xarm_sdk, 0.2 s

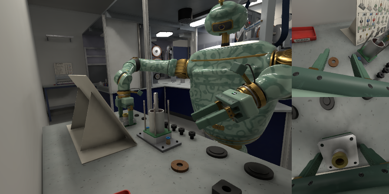R 477 -331 872, 1 0 -100, 13 99 0, 100. L 532 110 985, 60 -67 -44, -74 -67 0, 57. Base. Camera 893 317 1125, -64 -74 -18, -75 66 -5
right.set_servo_cartesian([476.5, -330.9, 872.4, 179.9, 0.5, 172.7])
right.set_gripper_position(769)
left.set_servo_cartesian([532.4, 110.4, 985.1, -180.0, -64.1, -48.0])
left.set_gripper_position(437)
base.move(0.0, 0.0, 0.0)

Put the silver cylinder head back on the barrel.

right.set_servo_cartesian([475.9, -331.0, 860.9, 179.8, 0.6, 172.6])
left.set_servo_cartesian([532.2, 110.5, 985.4, -180.0, -64.2, -48.0])
